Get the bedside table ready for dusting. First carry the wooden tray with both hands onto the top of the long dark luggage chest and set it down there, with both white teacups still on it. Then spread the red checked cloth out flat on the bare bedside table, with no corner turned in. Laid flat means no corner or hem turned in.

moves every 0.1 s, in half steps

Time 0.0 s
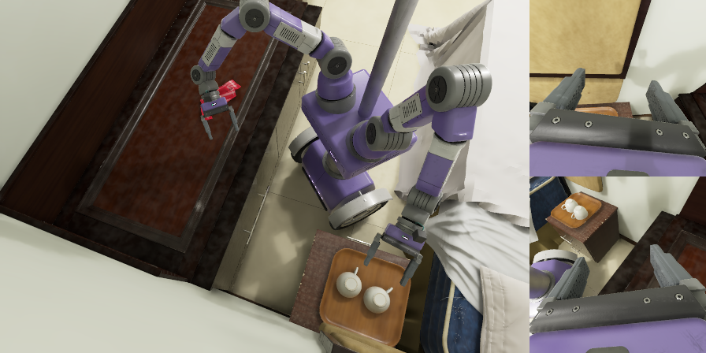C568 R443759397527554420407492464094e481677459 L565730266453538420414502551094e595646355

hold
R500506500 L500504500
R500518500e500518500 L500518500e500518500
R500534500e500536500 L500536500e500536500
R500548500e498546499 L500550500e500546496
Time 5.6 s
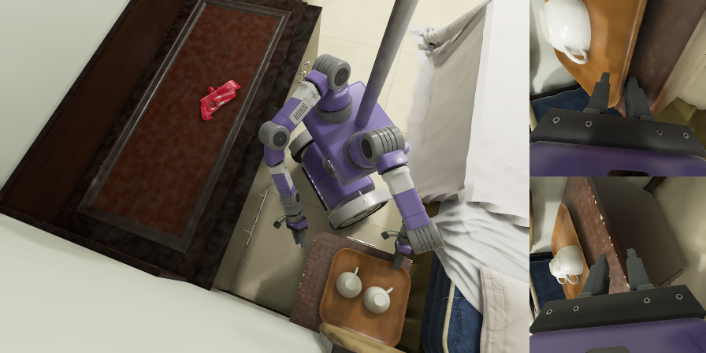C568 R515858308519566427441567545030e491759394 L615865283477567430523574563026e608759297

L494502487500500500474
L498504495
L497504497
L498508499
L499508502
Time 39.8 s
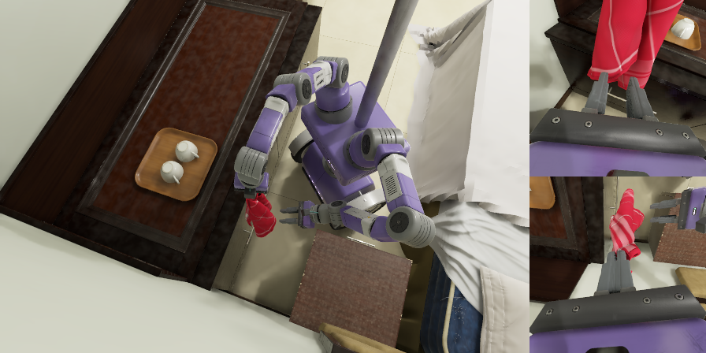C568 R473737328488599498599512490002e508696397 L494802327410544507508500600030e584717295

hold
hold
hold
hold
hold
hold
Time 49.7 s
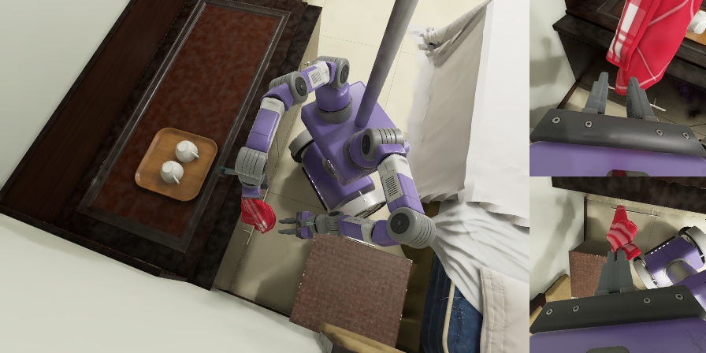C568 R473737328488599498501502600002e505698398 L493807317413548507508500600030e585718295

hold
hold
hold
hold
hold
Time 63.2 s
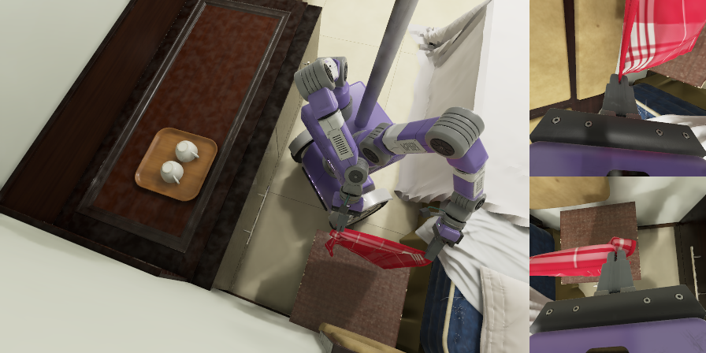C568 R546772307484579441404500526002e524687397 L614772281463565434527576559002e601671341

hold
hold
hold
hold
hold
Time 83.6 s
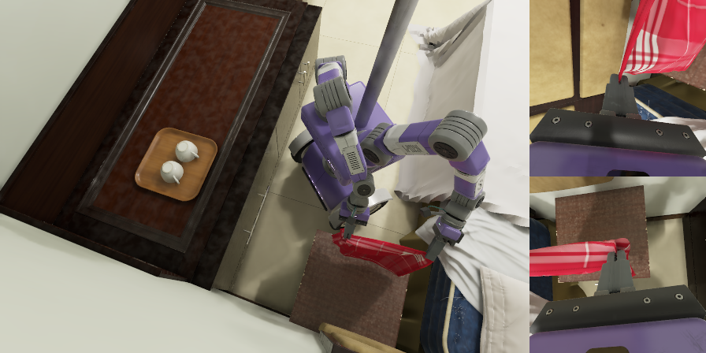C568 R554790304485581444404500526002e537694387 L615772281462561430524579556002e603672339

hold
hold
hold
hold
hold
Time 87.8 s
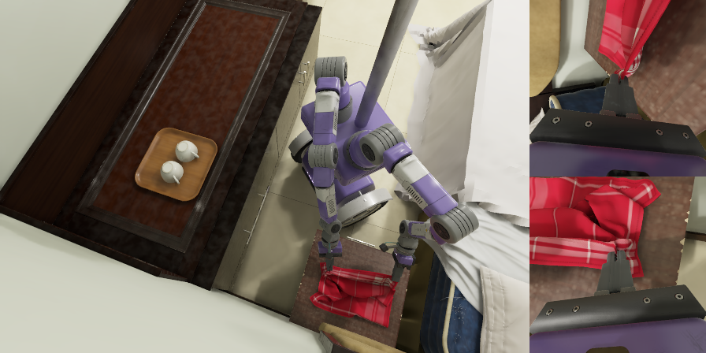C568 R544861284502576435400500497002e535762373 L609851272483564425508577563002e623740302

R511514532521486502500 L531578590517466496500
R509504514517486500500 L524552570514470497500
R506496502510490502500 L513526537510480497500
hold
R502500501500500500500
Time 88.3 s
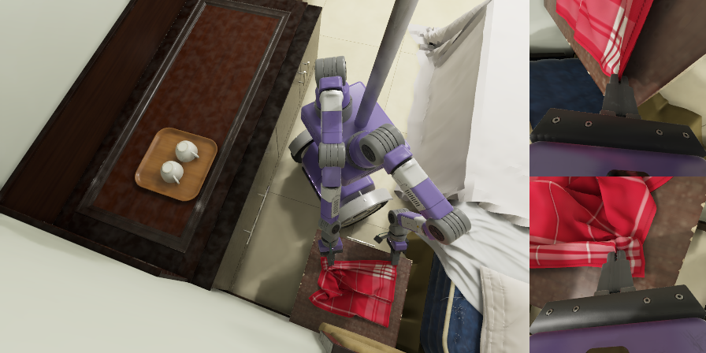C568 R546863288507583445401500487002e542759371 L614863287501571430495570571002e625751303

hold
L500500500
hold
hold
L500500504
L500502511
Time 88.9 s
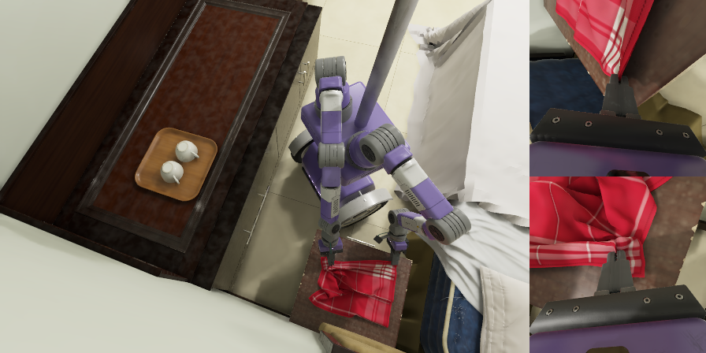C568 R546863288507583445401500487002e542759371 L614863287500571430495570571002e625751303

L498504521
L497506529
L498506532
L498506532
L496506531
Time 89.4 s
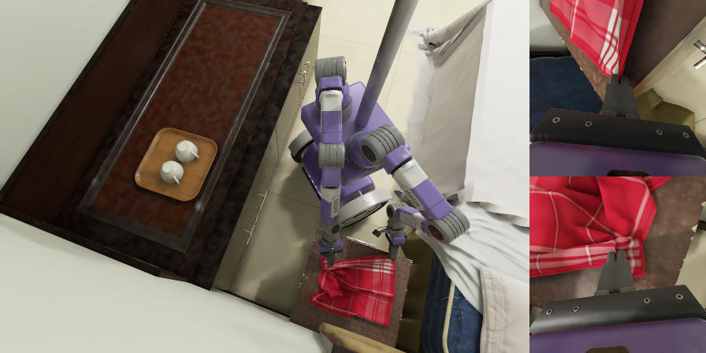C568 R546863288507583445401500487002e542759371 L614865294500571430495570571002e627755305

L499506530e513514511
L499506523
L499504514499500502520
hold
hold
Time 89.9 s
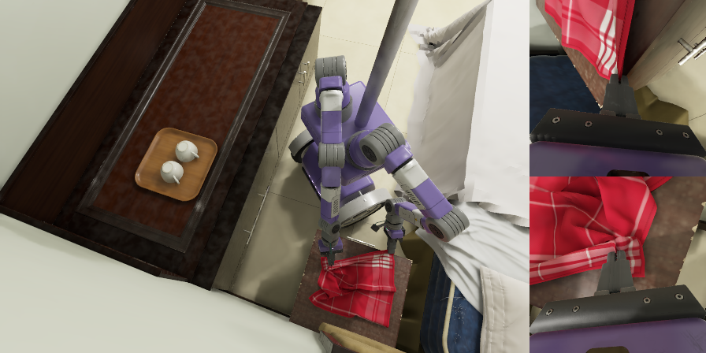C568 R546863288507583445401500487002e542759371 L613866299500571430495570571005e629759307

L500498500
hold
L500500500
hold
L501500498
L501498498
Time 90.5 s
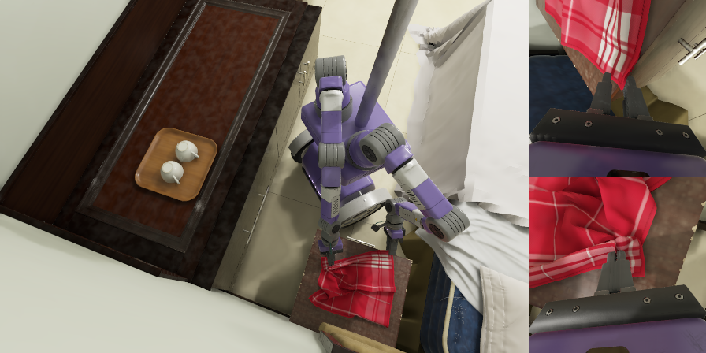C568 R546863288507583445401500487002e542759371 L613865299500571430495570571022e629758307

hold
L500498500
L500498506
L500496517
L500494532
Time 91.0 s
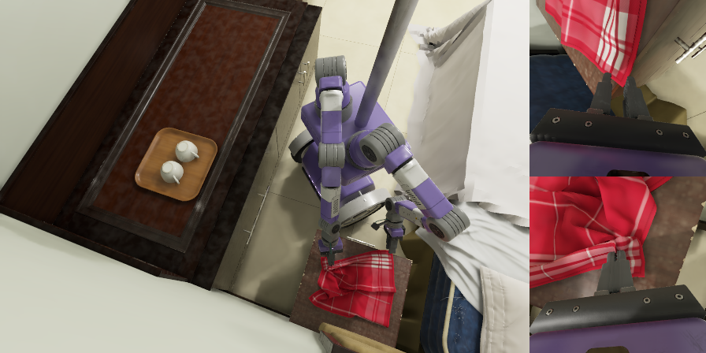C568 R546863288507583445401500487002e542759371 L613865302500571430495570571022e629758307

L501490541500502500500
L499480536500508500500
L499466523500514500500
L495454502498522499500
L485450483498528499500e491442484
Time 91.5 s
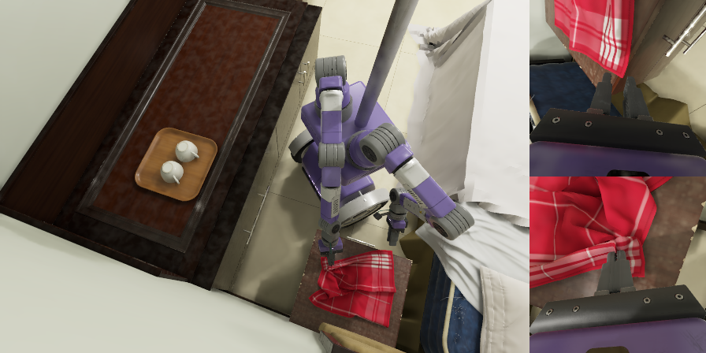C568 R546863288507583445401500487002e542759371 L612856307491571430504570571022e630755308

L471460458500532500500e478438478
L459474441500532500500
L448488425500532500500
L440494418498530499500
L437496415498530499500
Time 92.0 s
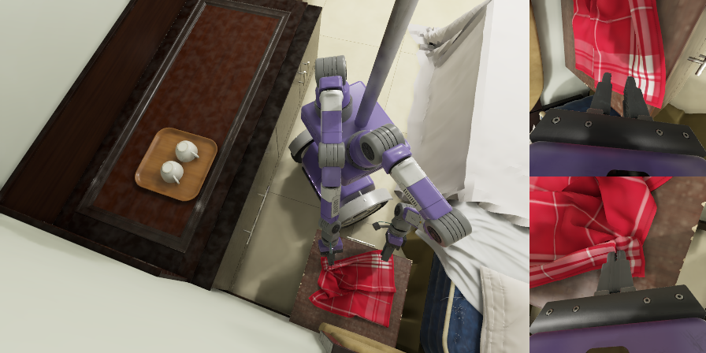C568 R546863288507583445401500487002e542759371 L599851289471570435525571566022e620741300

L437496415501530498500e452468481
L439496415501530498500
L440494418500530500500
L440494418498532499500
L438496417498532499500
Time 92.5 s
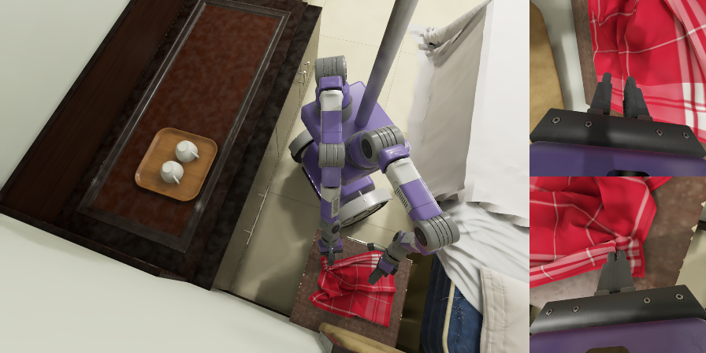C568 R546863288507583445401500487002e542759371 L583850266454570446544571555022e607734295

L437498421500530500500
L434500428500528500500
L425506444498528499500
L414512461498528499500e465524490
L406518476500528500500
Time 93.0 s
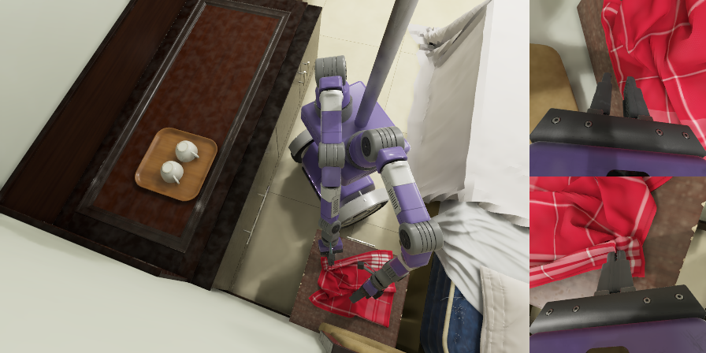C568 R546863288507583445401500487002e542759371 L562851250441570460557571541022e597737292

L401520484500526500500
L397522487499526497500
L399522488499526497500
L407522491500524500500
L415522496500520500500
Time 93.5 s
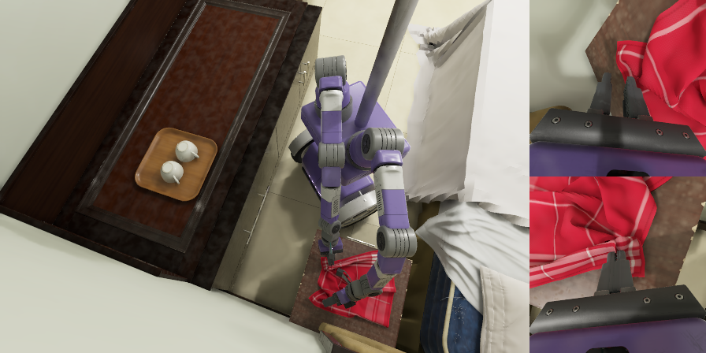C568 R546863288507583445401500487002e542759371 L535858247434571475566571526022e583746291

L432522503500514500500
L449522510498508499500
L466522515
L475520514
L484518509
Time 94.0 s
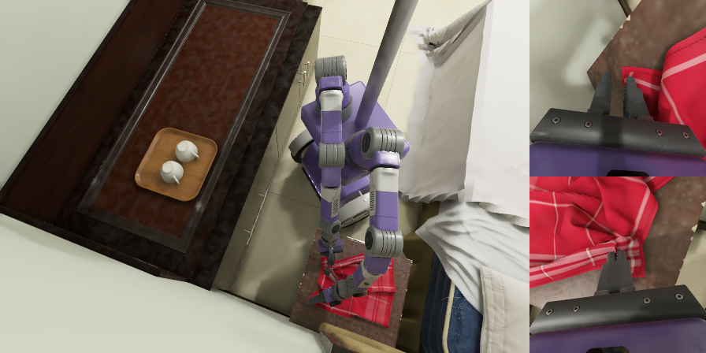C568 R546863288507583445401500487002e542759371 L524863250433571478567571521022e575753292

L491518505
L499512504
L501508503
hold
hold
R500498504
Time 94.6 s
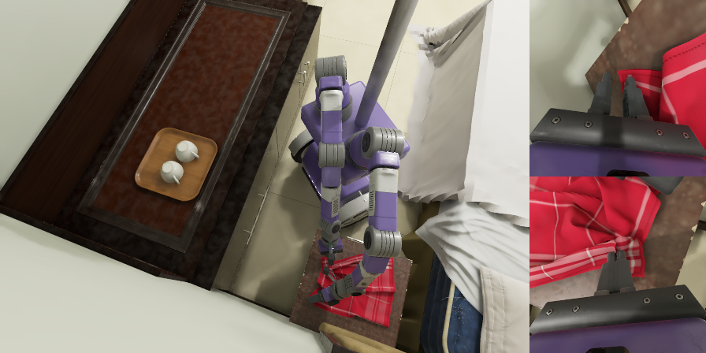C568 R546863288507583445401500487002e542759371 L523865250433570478567571521021e575756292

R503496510502498501500
R506492517
R509490525502498501500
R513486531503498499500
R516484536504496500500
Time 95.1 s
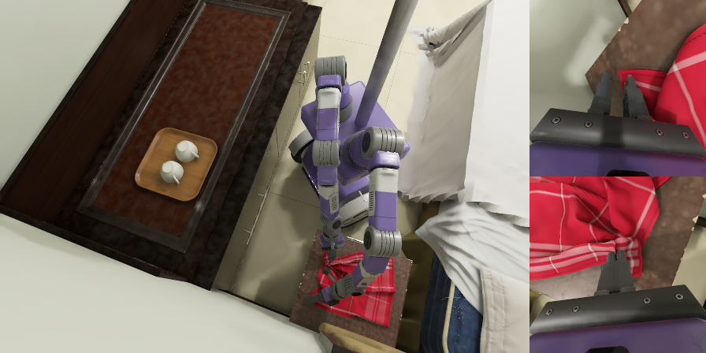C568 R549861294508584446401500486002e536752371 L523865250433570478567571521021e575756292

R515482538e476458501
R515484538502496501500e482462502
R515484534503496499500e485470500
R514486529503496499500e482474502
R510490528e488478504
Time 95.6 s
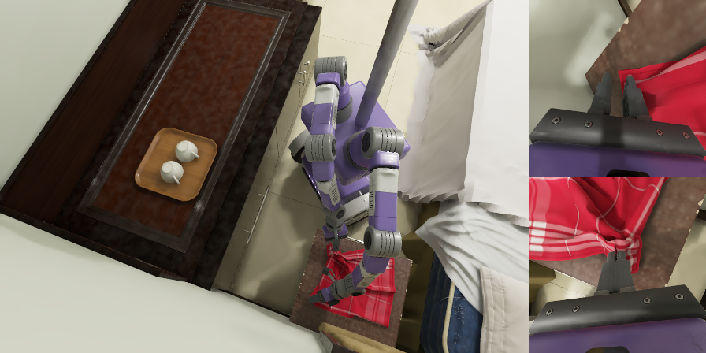C568 R552856303509585448402500483002e531743371 L523865250433570478567571521021e575756292

R511490526504498501500e488484502
R511492526504498500500e493484501
R507490520503498499500e492480503
R509492521 L502508501
R507490520502498501500
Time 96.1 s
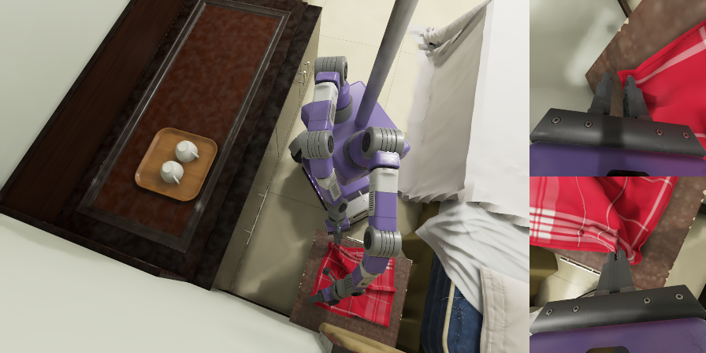C568 R555853310510586450402500481002e528738372 L523865250433570478567571521021e575756292

R509492521
R510492519
R506492517
R507494516502498501500
R504496510
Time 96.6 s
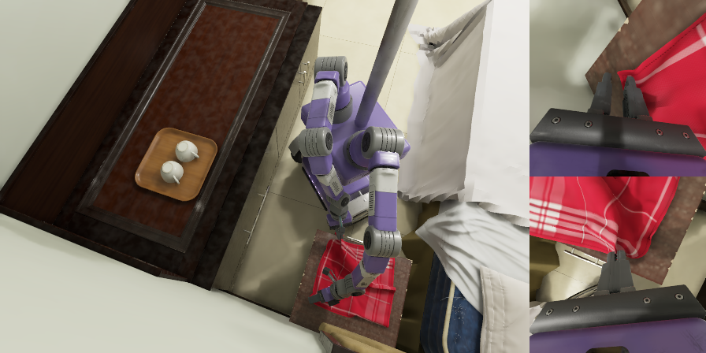C568 R557851315510586451402500480002e527735372 L523865250433570478567571521021e575756292

R501498507
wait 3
R500500500
hold
L502502501
L502494501
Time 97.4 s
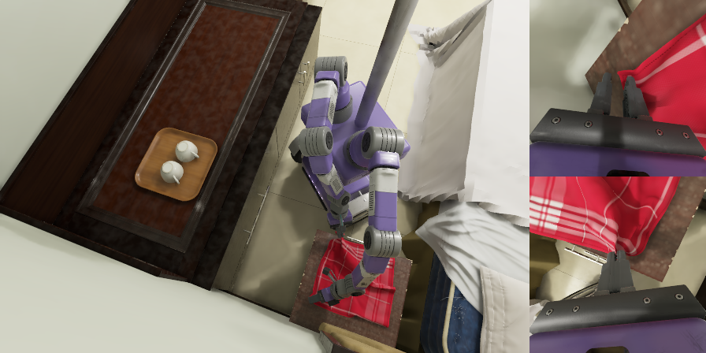C568 R557850316510587451402500480002e527734372 L523865250433571478567571521022e575755292

L507482503
L514470503500496500523
L531462504499490502500
L547460506499484502500
L567462510499478502500
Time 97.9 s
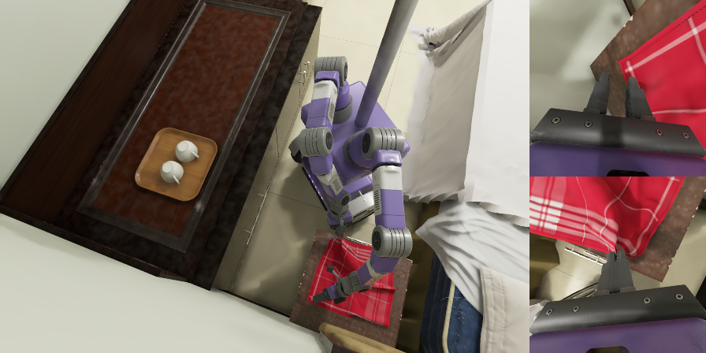C568 R557850316510587451402500480002e527734372 L530857251434570473565571526035e580746291

L583464514499474502500
L595468516499470502500
L601470517499468504500
L602474519499468504500
L603476524499468502500
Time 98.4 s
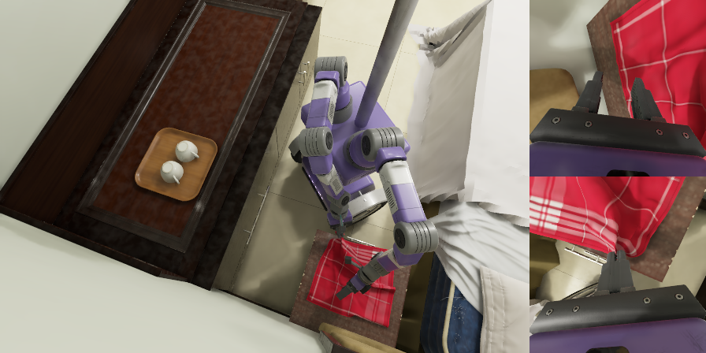C568 R557850316510587451402500480002e527734372 L555848256443568454554573542045e594734292

L599480533499466502500
L596486540499466504500
L590492551499468504500
L588498559497468501500e549510513
L585500566497466501500e554518515
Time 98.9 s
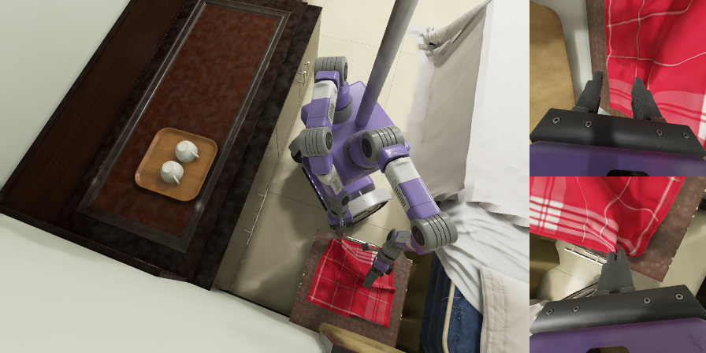C568 R557850316510587451402500480002e527734372 L581844268459567438537575556045e606731295

L584504570499466504500
L580506569499468504500
L578510570499470502500
L572514568499472502500
L567520565499476502500e557548529
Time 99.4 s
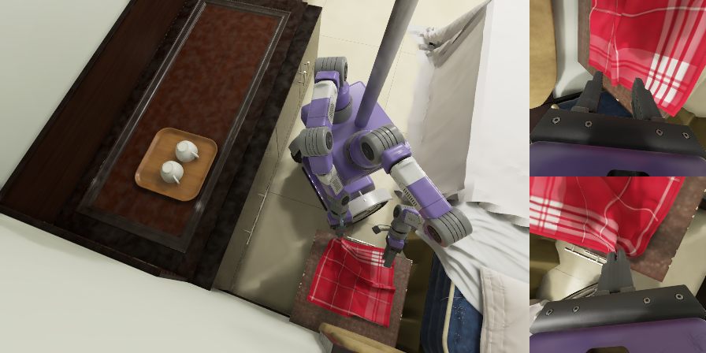C568 R557850316510587451402500480002e527734372 L603846287478565428517576563045e620739300

L558526560497480501500
L548530553497482501500
L536530545499486502500
L529526535500492500500
L520518525500494500500
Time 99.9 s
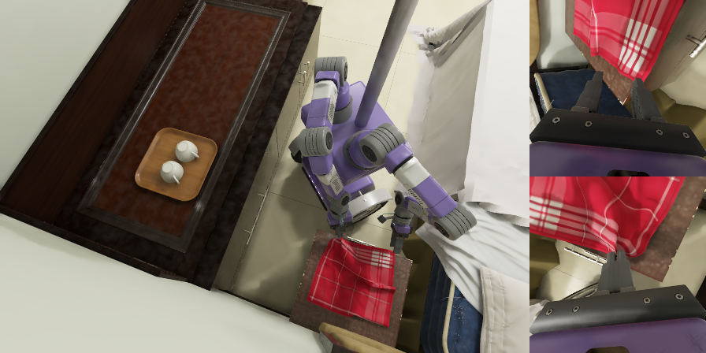C568 R557850316510587451402500480002e527734372 L615854301488564424507577564045e631752307

L513512516
L505506509
hold
hold
L499514497
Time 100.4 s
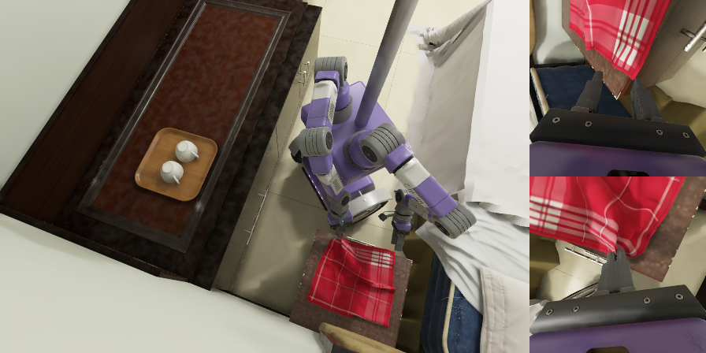C568 R557850316510587451402500480002e527734372 L617855303489564424506577564045e632754309

L500528496
L498544495
L496552494
L495550491
L496538488
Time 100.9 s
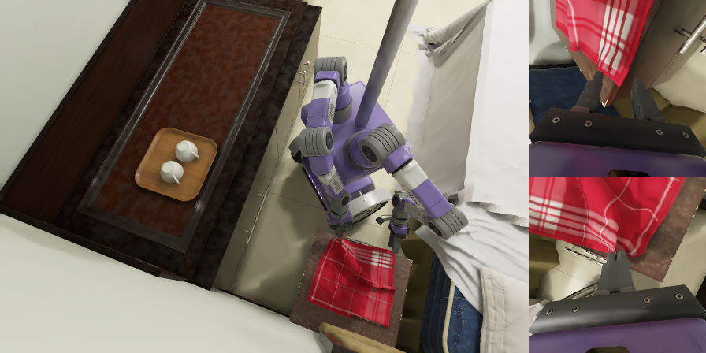C568 R557850316510587451402500480002e527734372 L616867301489564424506577564045e630764310

L493530484
L491526484
L494520487
L497512490
L499506497
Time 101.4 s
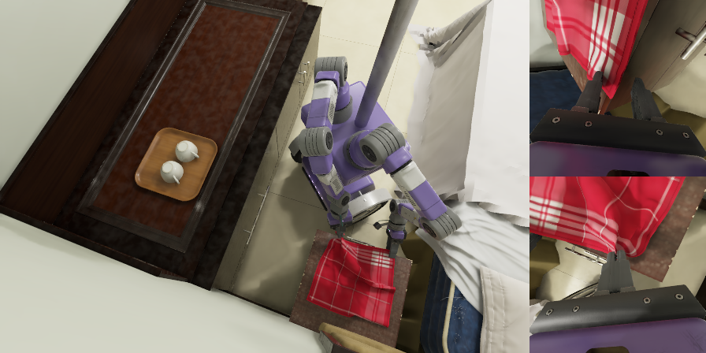C568 R557850316510587451402500480002e527734372 L615873298489564424506577564045e628768310

L502502505
L504502510
L505502515
L504502512
L504500510502500501460
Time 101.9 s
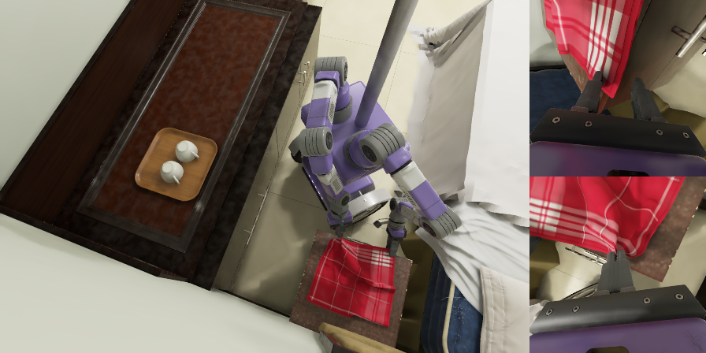C568 R557850316510587451402500480002e527734372 L615873300489564424506577563045e629769310

L502496505502500501460
L500492500500498500460
L500486496
L500482496500500500462e506480496
L499484497e507482499
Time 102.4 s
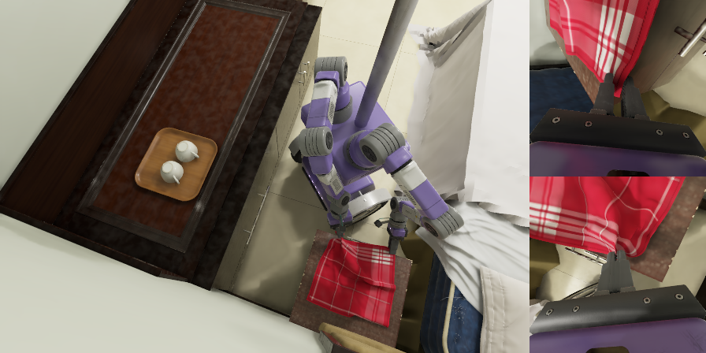C568 R557850316510587451402500480002e527734372 L615870300489564424505577563009e629766310

L499490497
hold
hold
hold
L500498500
L498490499
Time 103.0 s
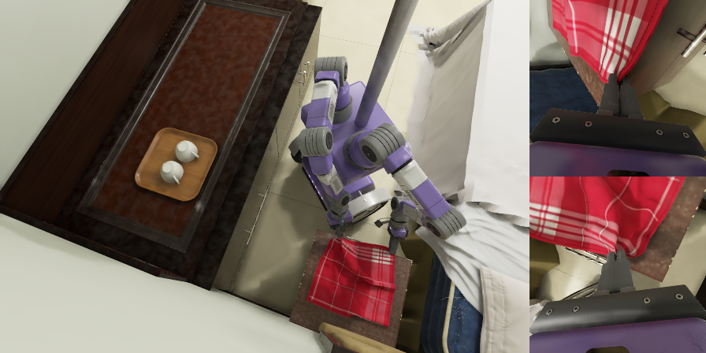C568 R557850316510587451402500480002e527734372 L615868299489564424505577564006e630765310

L499482497
L500472496
L499464493
L497460492
L498462495
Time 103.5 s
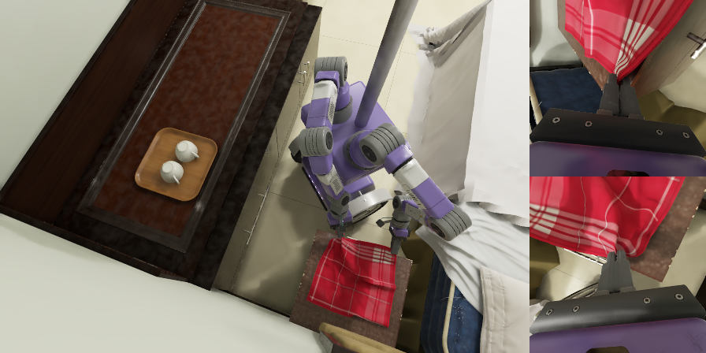C568 R557850316510587451402500480002e527734372 L615859298489564424506577564006e630757307

L500470496
L500478496
L499488497
hold
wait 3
R499494497 L500496496
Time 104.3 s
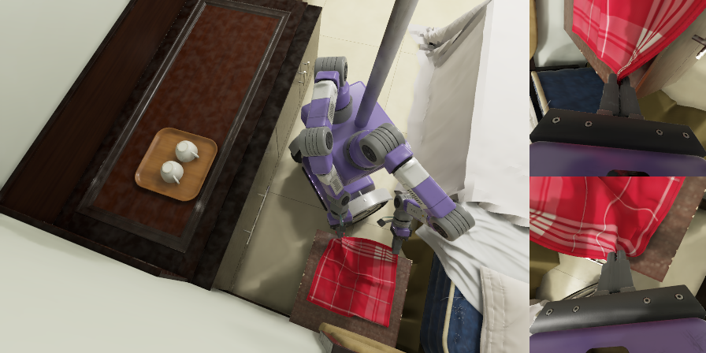C568 R557850316510587451402500480002e527734372 L615855297489564424506577564006e629752306

R499488493498500499500 L499488493500502500500
R496482490496500499500 L496480488500504500500
R494476487496502499500 L496474483500504500500
R492468482496502499500 L494464478500504500500
R493460475496502500500 L495456474500506500500
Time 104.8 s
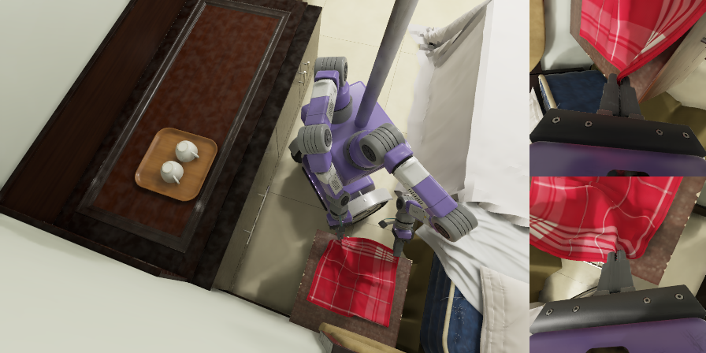C568 R556845313510585449402500481002e525731373 L614849293487564424507577564006e627745304

R490452472494502500500 L494448467500508500500
R487444469492502499500 L493442463499508502500e487428499
R487436469492502499500 L493432463499510502500e487416506
R488428470492502499500 L495424464497510501500e480408507
R490424472492504499500 L494418465497510501500e477404515
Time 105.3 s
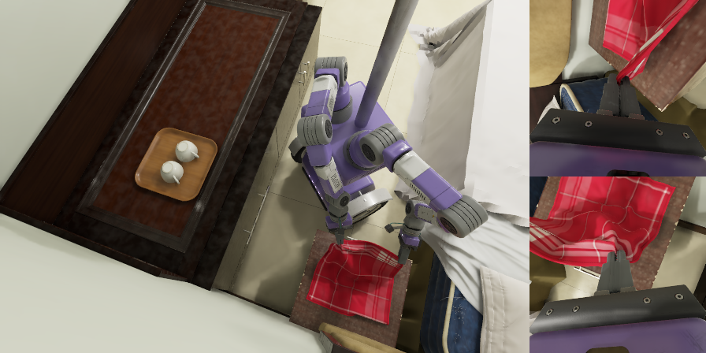C568 R553828305510581443401500483002e525720376 L612832284480563425512577562006e623724304

R490420477490504498500 L495414470499512502500e475402525
R492418482492504499500 L499412476500512500500e474402533
R493416486492506499500 L500410483500510500500e477406542
R497414492492506499500 L503410488497510501500
R499414497492504499500 L505410493497512501500
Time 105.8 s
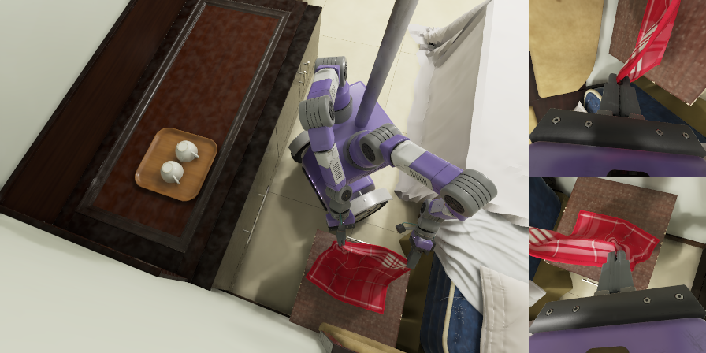C568 R551806300508576436401500488002e526704382 L612808278473562427518578560006e616697314

R501416503494504500500 L506410500499510502500
R503418508494506498500 L506412507499510502500
R504422510496506499500e532440539 L507418509499510502500
R503432510496504500500e536446538 L508428507500508500500
R503440508496504500500e530458533 L508438507500506500500
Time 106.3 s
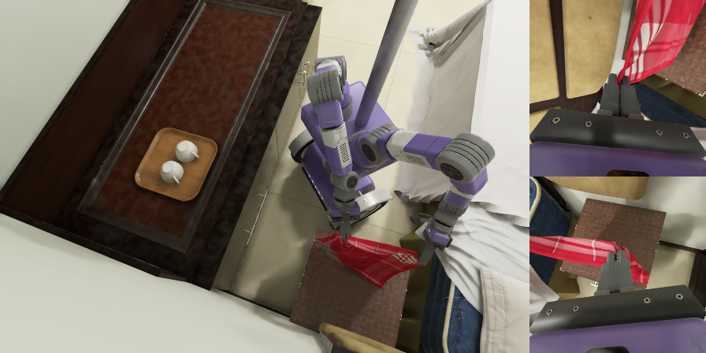C568 R552784302505572431400500492002e533688393 L614785279466562429522578558006e608679330

R503450510496504499500 L506446507499506502500
R501458507498504499500 L505454504497506501500
R502468505 L503464503
R503474503497502501500 L503474503500504500500
R501482503 L501484503
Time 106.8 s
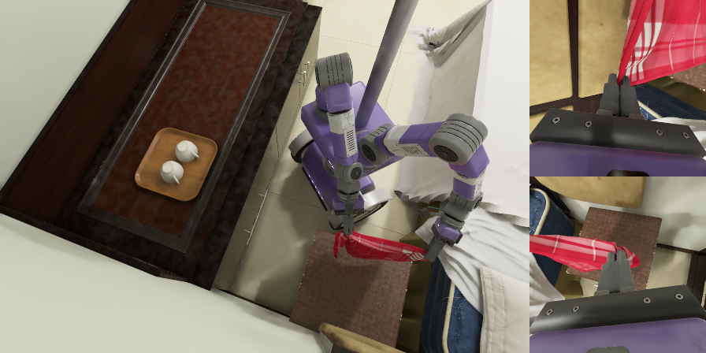C568 R552773304503571429400500495002e538681399 L615773281462561431525579556006e603673338

L500492500
hold
hold
hold
L500500500
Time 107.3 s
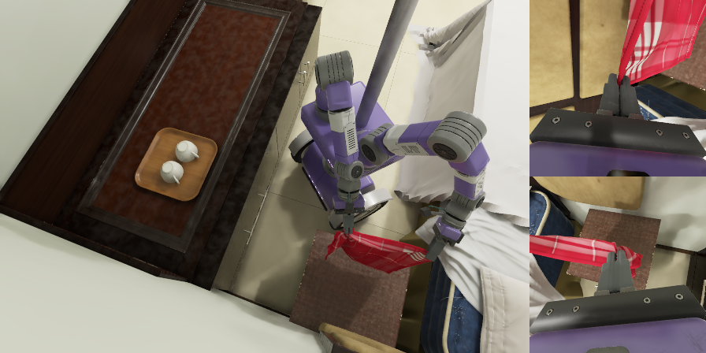C568 R552772304503571429400500495002e538681400 L615772281462561431525579556006e603672339

hold
hold
hold
hold
hold
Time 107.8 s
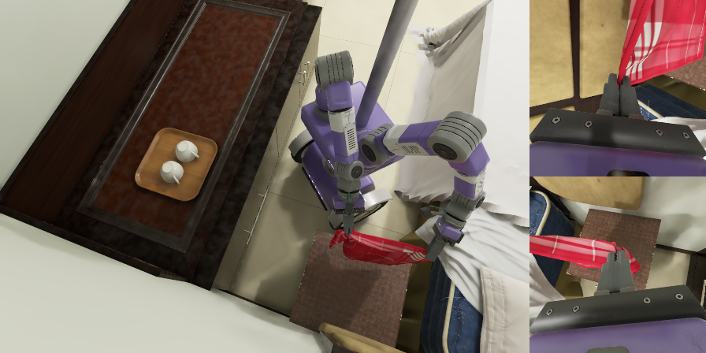C568 R552773304503571429400500495002e538681400 L615772281462561431525579556006e603672339

hold
hold
hold
hold
hold
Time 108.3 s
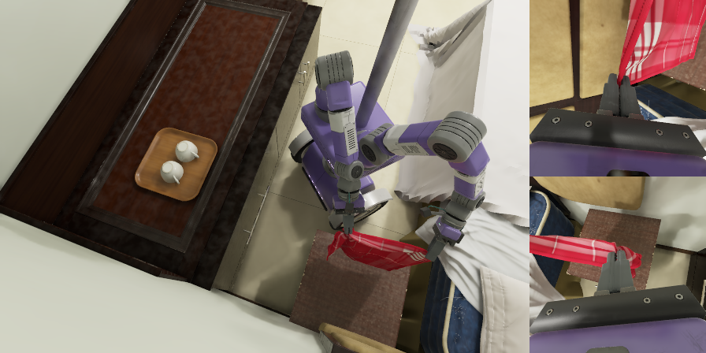C568 R552773304503571429400500495002e538681400 L615772281462561431525579556006e603672339

hold
hold
hold
hold
hold
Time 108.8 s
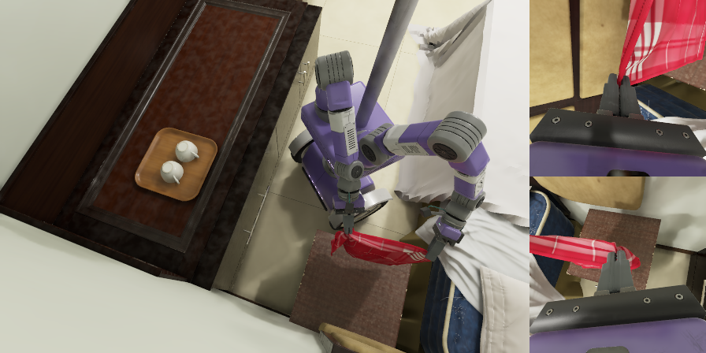C568 R552773304503571429400500495002e538681400 L615772281462561431525579556006e603672339

hold
hold
hold
hold
hold
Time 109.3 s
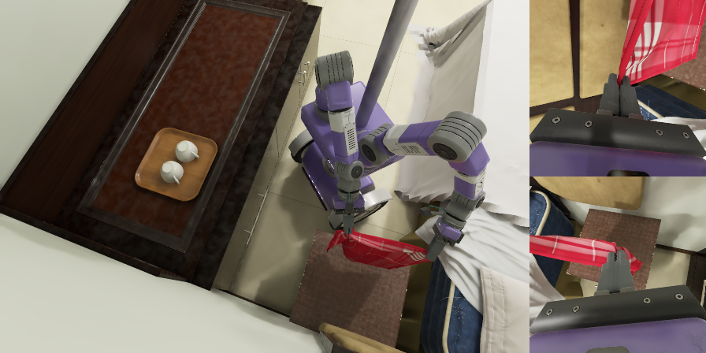C568 R552773304503571429400500495002e538681400 L615772281462561431525579556006e603672339

hold
hold
hold
hold
hold
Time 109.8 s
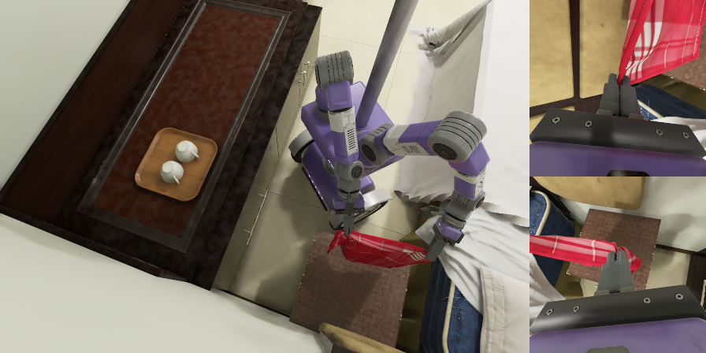C568 R552773304503571429400500495002e538681400 L615772281462561431525579556006e603672339

hold
hold
hold
hold
hold
